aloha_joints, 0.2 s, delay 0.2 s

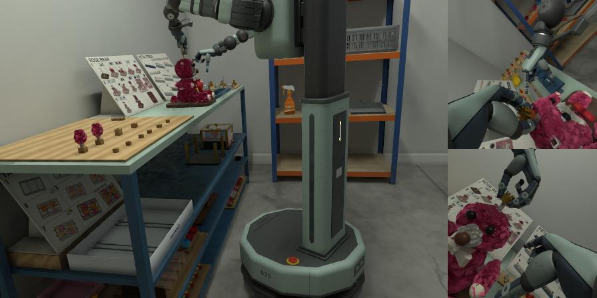R joints 107 38 51 89 -3 3 -61, 647 -93 963, 28 41 -86, 78 43 46, 60, tips 12 -10 103, 13 89 104, 6 36 62, -8 34 55. L joints 106 11 87 50 61 -20 -95, 632 12 1039, 0 -1 -100, -58 82 -1, 17, tips 13 -23 104, 20 -52 106, 5 -53 105, -8 -36 47. Torso joints 713. Base. Camera -654 1120 1026, 66 -69 -28, -73 -68 -7
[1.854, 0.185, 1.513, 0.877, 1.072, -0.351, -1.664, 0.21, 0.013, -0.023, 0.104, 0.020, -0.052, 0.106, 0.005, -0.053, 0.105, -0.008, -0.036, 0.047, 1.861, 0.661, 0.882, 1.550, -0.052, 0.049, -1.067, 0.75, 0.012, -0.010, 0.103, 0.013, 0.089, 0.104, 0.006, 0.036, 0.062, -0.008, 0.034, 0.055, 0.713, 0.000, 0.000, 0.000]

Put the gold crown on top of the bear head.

[1.850, 0.189, 1.514, 0.884, 1.069, -0.345, -1.661, 0.03, 0.015, -0.043, 0.097, 0.018, -0.041, 0.102, 0.005, -0.043, 0.101, -0.008, -0.035, 0.047, 1.861, 0.661, 0.882, 1.550, -0.052, 0.049, -1.067, 0.75, 0.012, -0.010, 0.103, 0.013, 0.089, 0.104, 0.006, 0.036, 0.062, -0.008, 0.034, 0.055, 0.713, 0.000, 0.000, 0.000]
